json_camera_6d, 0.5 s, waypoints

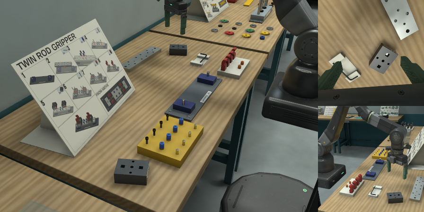R 71 -351 1441, 0 85 53, -54 -45 71, 110. Base. Camera 616, 1 -85 -53
{"arm": {"position": [0.071, -0.351, 1.441], "rotation": [-0.844, 0.284, -0.456, -0.537, -0.451, 0.713], "gripper": 0.110}, "base": [0.000, 0.000, 0.000]}

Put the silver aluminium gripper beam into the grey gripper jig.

{"arm": {"position": [-0.065, -0.286, 1.452], "rotation": [-0.514, 0.449, -0.731, -0.858, -0.284, 0.428], "gripper": 0.110}, "base": [0.000, 0.000, 0.000]}
